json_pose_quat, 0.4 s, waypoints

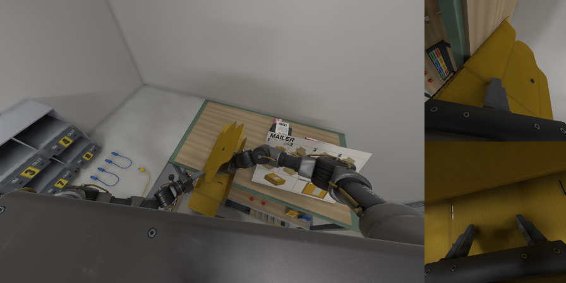R 466 0 27, 14 56 -82, 97 -25 0, 80. L 390 100 75, 70 -69 -19, 20 -6 98, 0. Base. Head 7 56. Camera 118 9 787, 56 7 -83, 12 -99 0
{"right": {"position": [0.466, 0.000, 0.027], "rotation": [0.185, -0.754, -0.584, -0.239], "gripper": 0.080}, "left": {"position": [0.390, 0.100, 0.075], "rotation": [0.599, 0.695, 0.335, 0.217], "gripper": 0.000}, "base": [0.000, 0.000, 0.000], "head": [0.120, 0.978]}

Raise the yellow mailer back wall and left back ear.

{"right": {"position": [0.466, -0.001, 0.016], "rotation": [0.182, -0.756, -0.584, -0.233]}, "left": {"position": [0.388, 0.087, 0.070], "rotation": [0.568, 0.711, 0.369, 0.189]}, "head": [0.118, 0.976]}
